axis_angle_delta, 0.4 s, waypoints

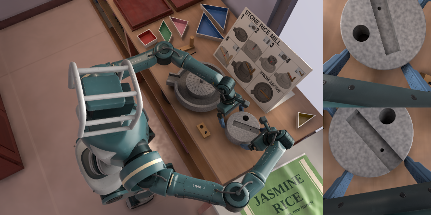R 549 -269 822, -8 43 -90, 99 16 -1, 110. L 528 -143 822, 7 -41 -91, -99 -17 1, 110. Base. Camera 42 -441 2027, 17 39 -91, 87 -48 -4

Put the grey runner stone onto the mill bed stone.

right position: -1.2 4.5 6.4; rotation: 0.43 0.04 -0.90 4.5
left position: -0.1 2.1 6.5; rotation: -0.56 -0.16 -0.81 4.9
base: 0.0 0.0 0.0
